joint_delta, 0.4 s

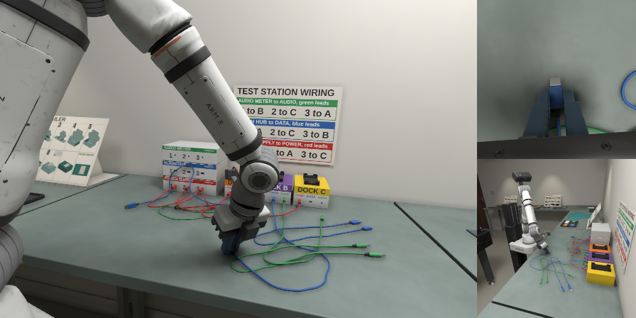R joints 42 18 124 33 47 -123, 421 -205 16, 22 34 -91, 83 -56 -1, 15. Torso joints 400. Base. Camera -42 -416 324, 90 39 -20, 40 -92 4

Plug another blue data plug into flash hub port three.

R490462485480538551485 B500500500
